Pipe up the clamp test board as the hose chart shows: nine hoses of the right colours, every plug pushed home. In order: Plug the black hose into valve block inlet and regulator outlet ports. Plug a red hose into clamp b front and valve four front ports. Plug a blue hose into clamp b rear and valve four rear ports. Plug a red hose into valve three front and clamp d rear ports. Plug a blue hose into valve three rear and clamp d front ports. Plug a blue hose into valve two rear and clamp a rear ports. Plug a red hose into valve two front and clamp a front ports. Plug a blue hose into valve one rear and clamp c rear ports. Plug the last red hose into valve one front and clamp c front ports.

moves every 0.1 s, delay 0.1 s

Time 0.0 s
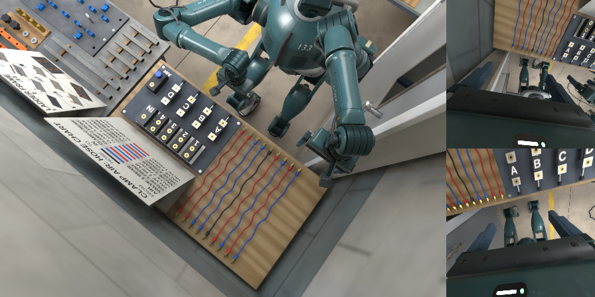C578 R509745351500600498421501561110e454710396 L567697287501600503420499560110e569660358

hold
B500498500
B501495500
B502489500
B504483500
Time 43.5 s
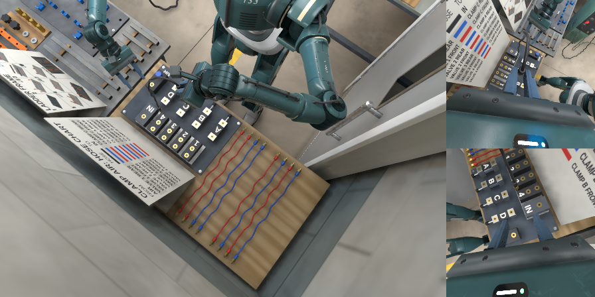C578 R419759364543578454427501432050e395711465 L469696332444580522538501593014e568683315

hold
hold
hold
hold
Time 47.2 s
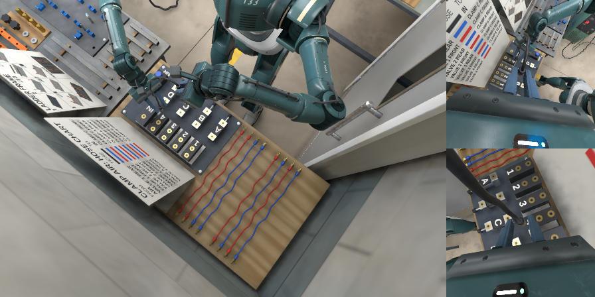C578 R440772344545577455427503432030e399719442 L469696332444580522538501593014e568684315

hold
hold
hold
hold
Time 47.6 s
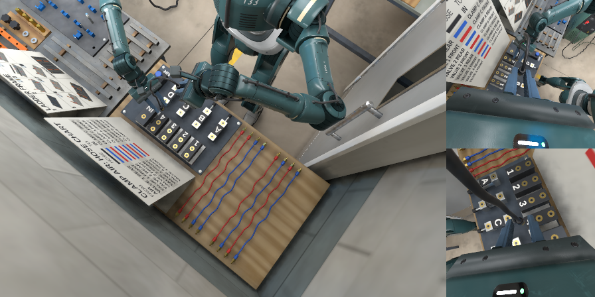C578 R440772344545577455427503432030e399719442 L469696332444580522538501593014e568684315

hold
hold
R501500500500501501503
R501501499500501501497
R502502499500501502500
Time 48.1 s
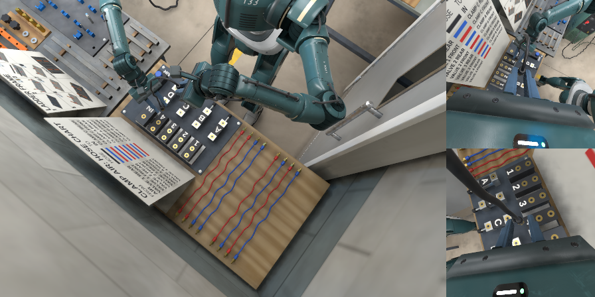C578 R440772344545578455427503432031e399719442 L469696332444580522538501593014e568684315

R503503499500501502496
R503502499
R501501498500501501500
R500501499
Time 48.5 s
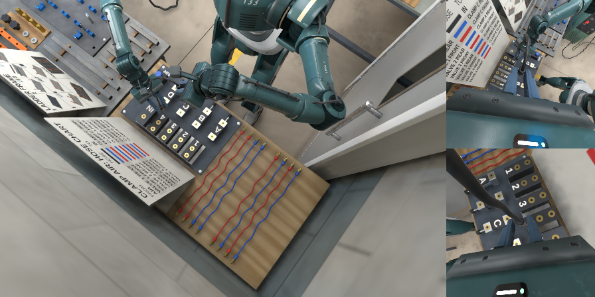C578 R441773343542579455426501433026e399718441 L469696332444580522538501593014e568684315

hold
hold
hold
R500500500500500500474
hold
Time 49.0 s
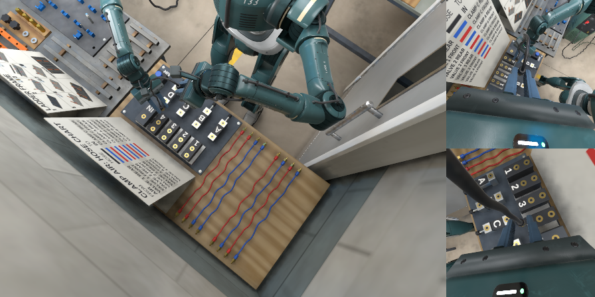C578 R441773343541579454425501434026e399718441 L469696332444580522538501593014e568684315

hold
hold
hold
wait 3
R499500501 L498503500
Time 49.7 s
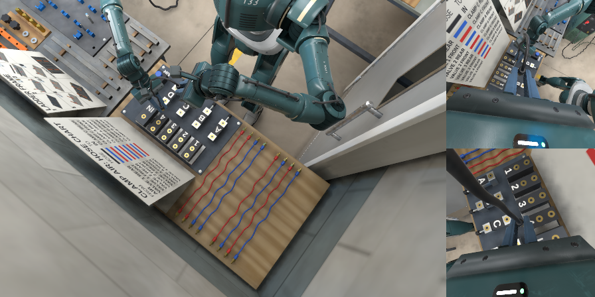C578 R441773343541579454425501434013e399718441 L469696332444580522538501593014e568684315

R498499503500501500500 L494507500e497499500
R497499507500502500500 L488514501500501500500
R495498510500504500500 L483520501499502500500
R493497513501505500500 L479526500500502500500
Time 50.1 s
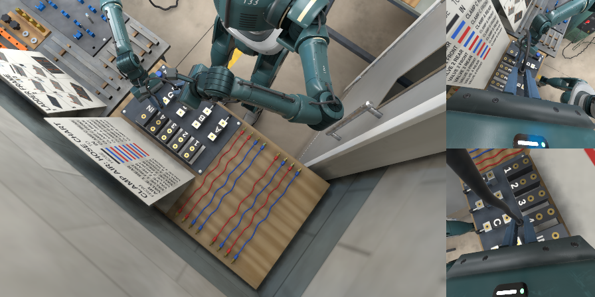C578 R440773345540579453424501435013e398718443 L465700332444580522539501592014e566684315

R491496514501505501500 L477529500500503500500
R491497515501505501500 L476531502500503500500
R492497516501505500500 L475530503500502500500
R492497516501505500500 L475530503500502500500e479509501
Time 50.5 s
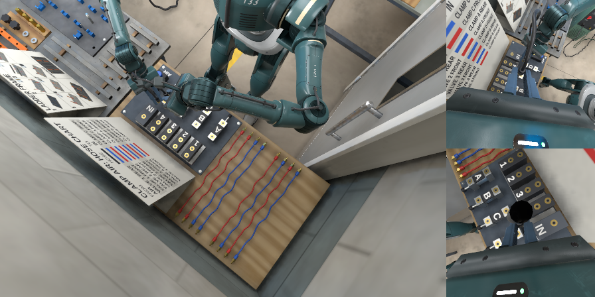C578 R436772351536580451419501441013e397716449 L455712333446580525542501591014e559689314

R492497515500505500500 L474530503499502500500
R492498514500505500500 L476530504499502501500
R492498515501505500500 L478532504500502500500
R492498515501505500500 L479532503500502500500
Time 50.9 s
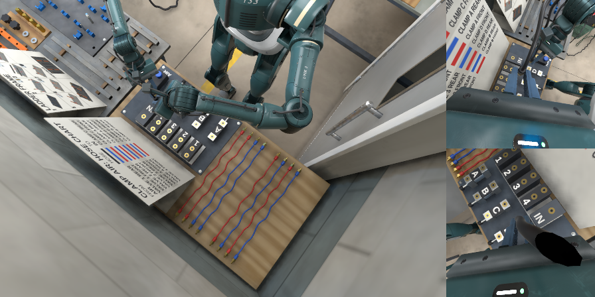C578 R433771357532580449415501448013e396714457 L444725334447580526545502589014e549694315

R493499515501505500500 L479534502500502500500
R493501515500506500500 L480535504500502500500
R492502515500506500500 L480534505500502501500e482514506
R492503515500505500500e501496517 L481533506
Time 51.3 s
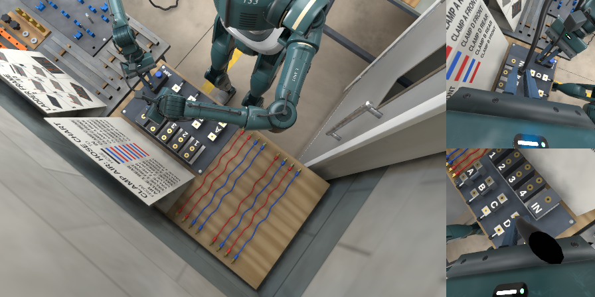C578 R429770364527580447411501455013e396713465 L435740335448581528548501587014e541702317

R492503515500505500500 L481531506500501500500
R493505515500506500500 L482531507500502500500
R495509515501505500500 L482533506500502500500
R496511514501504500500 L481534505499502500500
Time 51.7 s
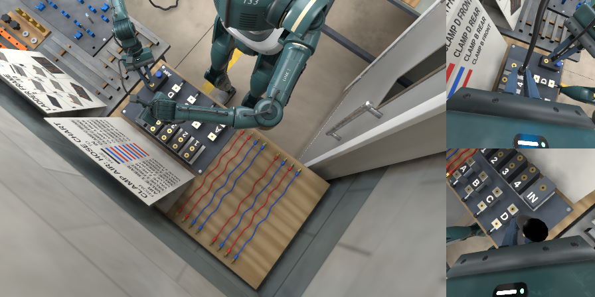C578 R426772370523580445407501463013e396712472 L427754338448580530551501586014e533708320

R496512512500504500500 L482533503
R496514510500504500500 L484535504500501500500
R496515507500503500500 L487535504
R498515504 L490533504
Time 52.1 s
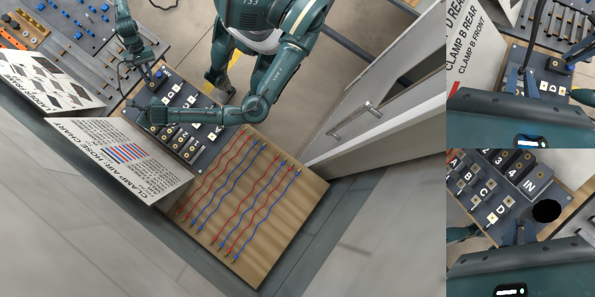C578 R424778375520581444405501468013e397712477 L420769339449581531553501585014e524716326

R500514503500501500500 L492529502
R500509502 L495520501
R500506502 L497512500
L498505500
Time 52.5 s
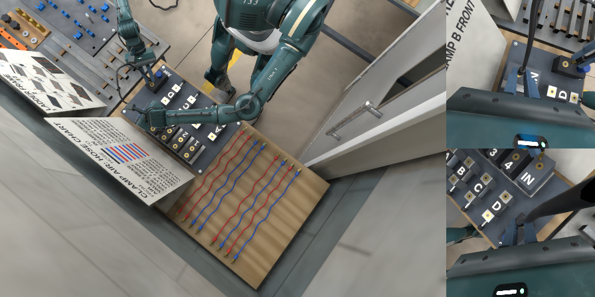C578 R423783376519580444405501469013e398714478 L417780340449581530553501585014e520723331

Le499498500
hold
hold
L501500500500501500500
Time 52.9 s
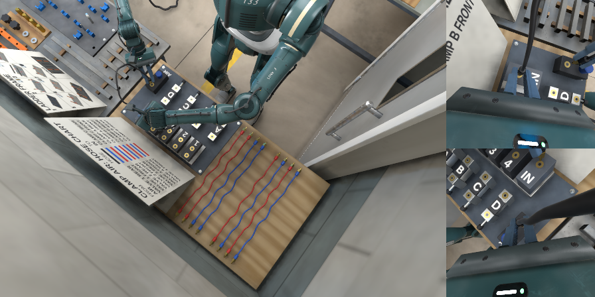C578 R423783376519581444405501469013e398714478 L416780340449581530552501585014e519723331

hold
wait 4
L499501500
L499502500
L500502501
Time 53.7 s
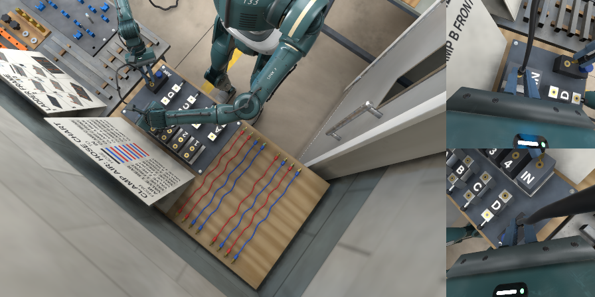C578 R423783376519581444405501469013e398714478 L417781340449581531553501585014e519723331

L500502501
L500503500
L500504500
L500504500
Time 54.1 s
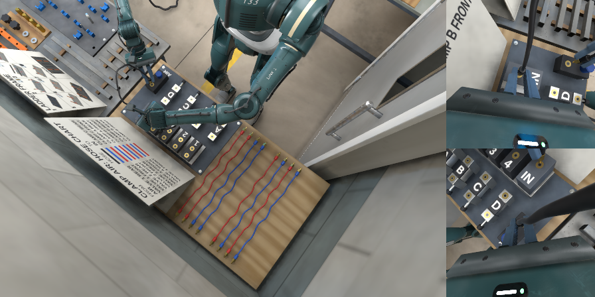C578 R423783376519581444405501469013e398714478 L416782340449581531553501585014e519724332

L500503500
L500502499
L500502499
L500503500
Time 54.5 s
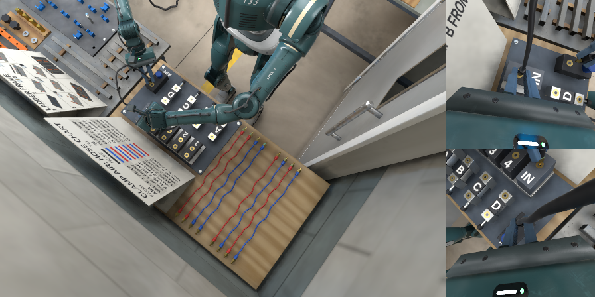C578 R423783376519581444405501469013e398714478 L416783340449581531553501585014e519725332

L500504500
L500504500
L501504500
L500504500
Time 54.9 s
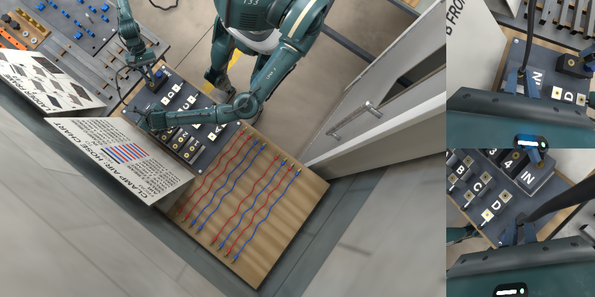C578 R423783376519581444405501469013e398714478 L416784340449580531553501585014e519725332

L500505500500500500500
L500505500
L500505500
L500506500
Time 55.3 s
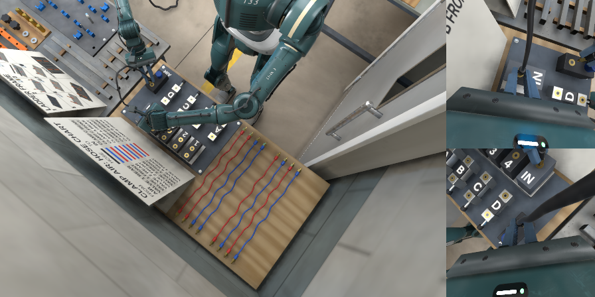C578 R423783376519581444405501469013e398714478 L416785340449580531553502585014e519726333

hold
hold
hold
L499506500
hold
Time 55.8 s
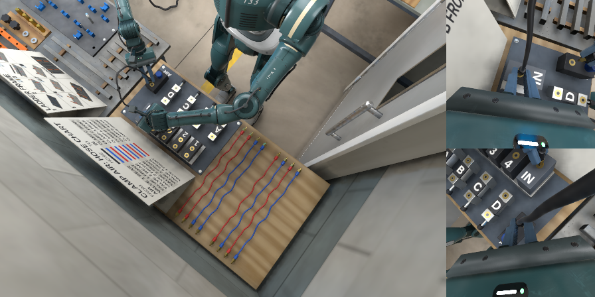C578 R423783376519581444405501469013e398714478 L416785340448580531553502585014e519726333

L499507500
L500508500
hold
L501509500
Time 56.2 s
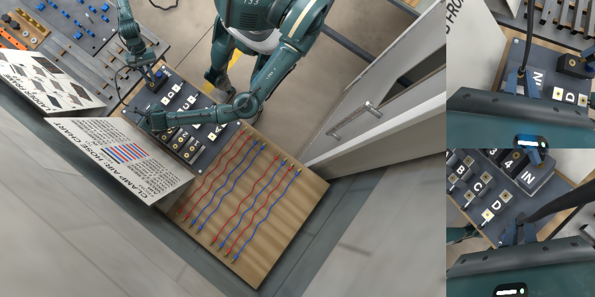C578 R424783376519580444405501469013e398714478 L416785340448580531553502585014e518726333

hold
L501510500
L501511500
L501511500
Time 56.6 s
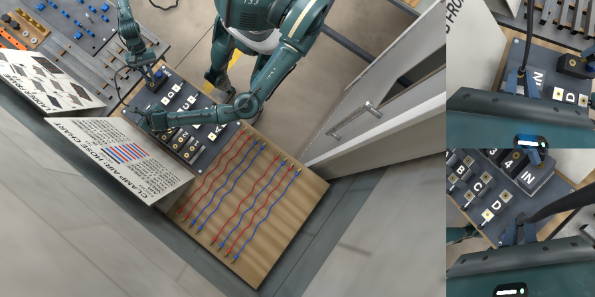C578 R424783376519580444405501469013e398714478 L416785340448579531553502585014e519726333

L501511500
hold
hold
hold
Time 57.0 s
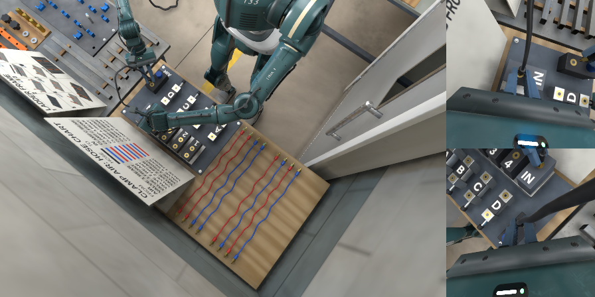C578 R424783376519580444405501469013e398714478 L416786340448579531553502585014e519727333

L501509500
L501510500
L501511500
L501512501
L501513501
L501515501
L501516501
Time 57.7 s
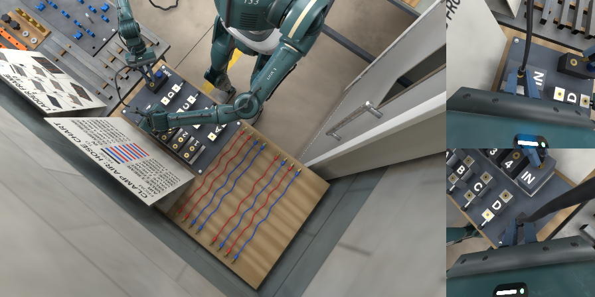C578 R424783376519580444405501469013e398714478 L416786340447579531553502585014e519727333

L500516501
L500516501
hold
hold
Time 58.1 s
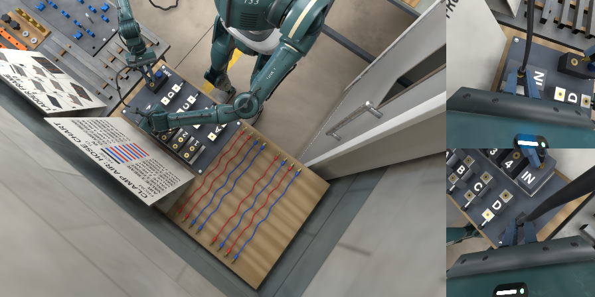C578 R424783376519580444405501469013e398714478 L416787340447579531553502585014e519728334

hold
L501511501
L501508501
L501505501
L501502501
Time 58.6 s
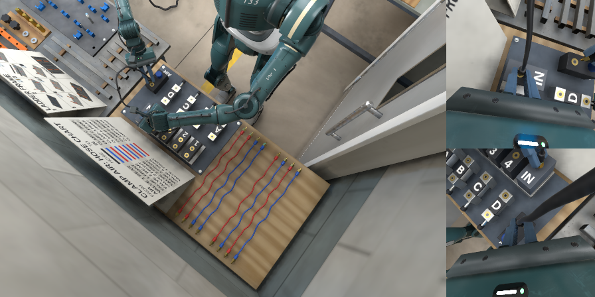C578 R423783376519581444405501469013e398714478 L416787340448579531553502585014e519728333

L501499501
L501496502
L501495501
L501493501
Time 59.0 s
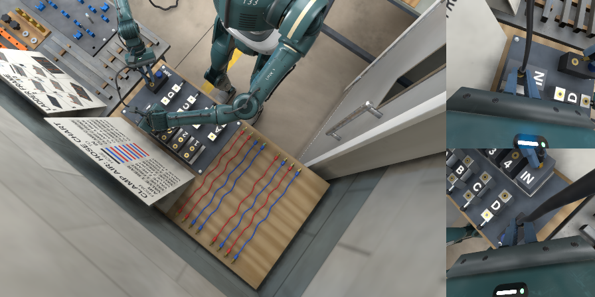C578 R423783376519581444405501469013e398714478 L416787340449581530553502585014e519727333

hold
hold
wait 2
R500501500
R500502500
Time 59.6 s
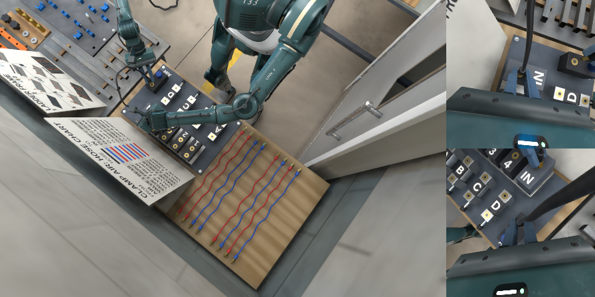C578 R423783376519581444405501469013e398714478 L416787340449581530553502585014e519727333

R500503500
R500503500
R500503500
R501503500
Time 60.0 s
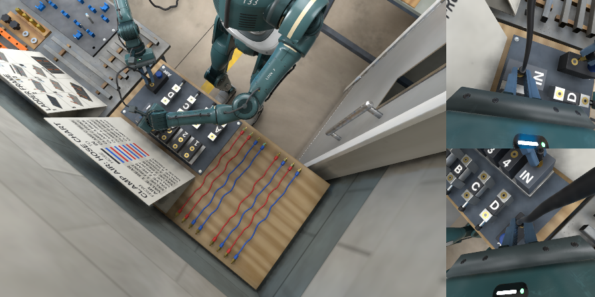C578 R423785376519581444405501469013e398714477 L416787340449581530553502585014e519727333

R501504500
R501504500
R500504501
R500504501
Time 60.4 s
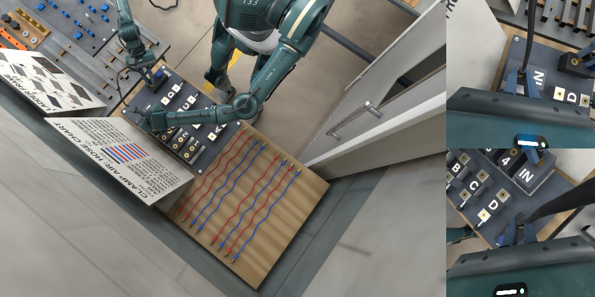C578 R423786375520580444405501469013e398715477 L416787340449581530553502585014e519727333

R501504500
R501504500
R500505500
R499506500
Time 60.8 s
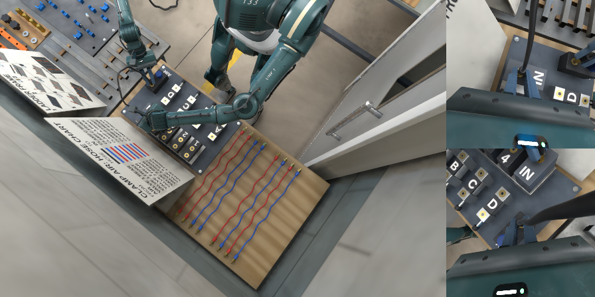C578 R423788375520580444405502469013e398716476 L417786340449581530553502585014e519727333

R500506500
R499507500
R499508500
R499509501
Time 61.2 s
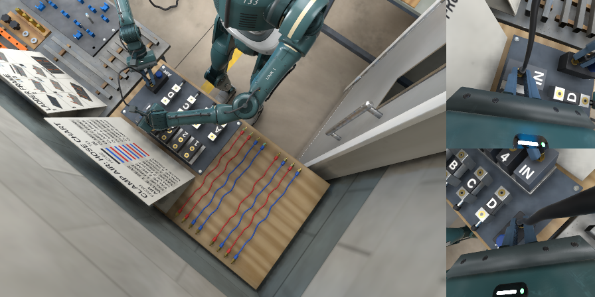C578 R423789375520580444405502469013e398716476 L417786340449581530553502585014e519727333

R499510501
R499509501
R500500500500500500500 L500500500500500500500
R500500501501500501500
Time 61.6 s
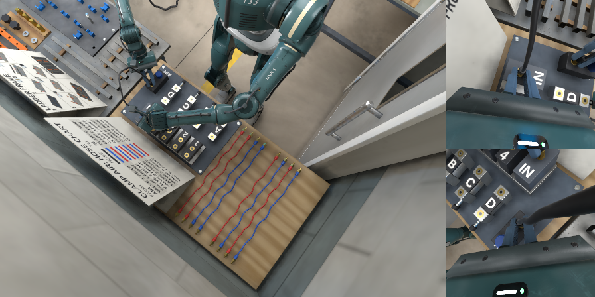C578 R423790375520580443405501469013e398717476 L417786340449581530553502585014e519727333

R500500500
hold
hold
hold
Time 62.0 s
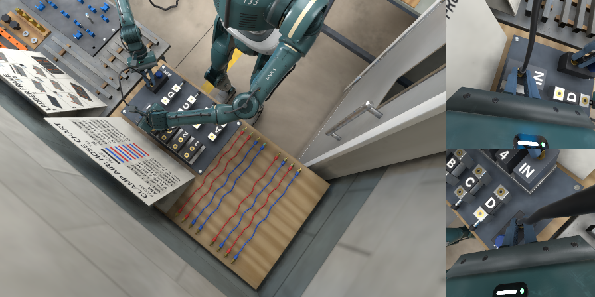C578 R423790375519580444405501469013e398717476 L417786340449581530553502585014e519727333

hold
L500501500
L500502500
L500503500
L500505500
L500506500
L500507500
L500509501
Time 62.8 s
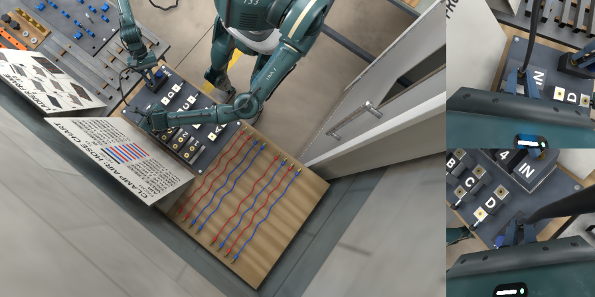C578 R423790375519580443405501469013e398717476 L417786340448580530553502585014e519727333

L500509501
L500509501
L500511501
L500512501
